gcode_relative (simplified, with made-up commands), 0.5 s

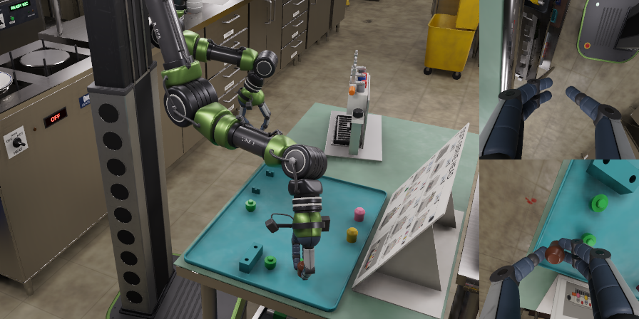R 514 -511 973, -1 3 -100, -32 95 3, 15, tips 0 -24 143, 12 7 146, -12 8 146. L 250 226 911, 19 1 -98, -98 -4 -19, 20, tips 0 19 145, 12 -18 147, -12 -18 147. Base. Camera 594 -1400 1772, -21 83 -51, 97 24 0

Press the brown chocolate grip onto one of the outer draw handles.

T1 G91 G1 X7.0 Y109.2 Z48.3 A-0.3 B-0.1 C8.4 S0.0
T2 G91 G1 X-0.2 Y0.4 Z0.0 A0.0 B0.0 C0.0 S20.8
